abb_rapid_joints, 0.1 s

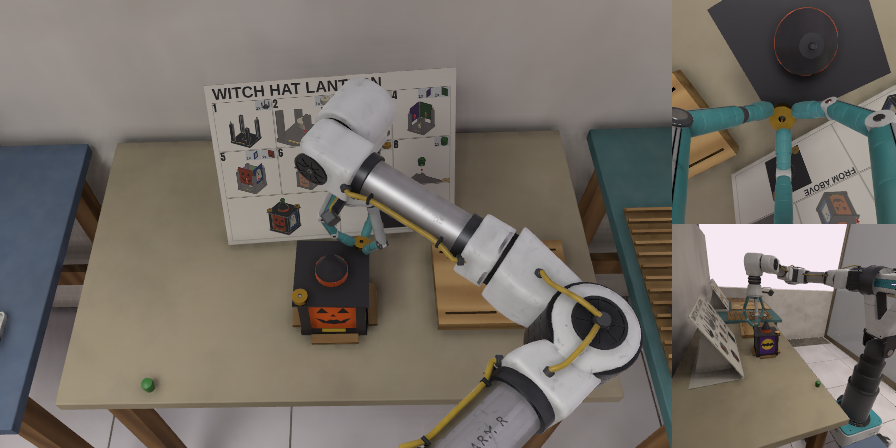R joints 91 54 -79 110 90 -98 25, 579 -266 136, 0 0 -100, 86 52 0, 18, tips 0 -17 199, 13 7 199, -13 7 199. Torso joints 286. Base. Camera 8 -271 1048, 55 4 -83, 1 -100 -4
MoveAbsJ [90.8,54.3,-78.8,110.4,89.9,-98.3,24.7], vmax, fine, tool0;
g_MoveTo 18.2;
Set_thumb [0.0,-17.3,198.6];
Set_index [12.9,7.1,198.5];
Set_middle [-12.8,6.9,198.6];
Set_torso [285.6];
Set_base [0.0,0.0,0.0];

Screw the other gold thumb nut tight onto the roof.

MoveAbsJ [90.3,54.4,-78.2,110.2,89.8,-98.5,59.1], vmax, fine, tool0;
g_MoveTo 3.5;
Set_thumb [0.0,-4.6,194.7];
Set_index [-1.4,-2.6,192.6];
Set_middle [-0.2,-4.9,193.3];
Set_base [0.0,-0.1,0.0];
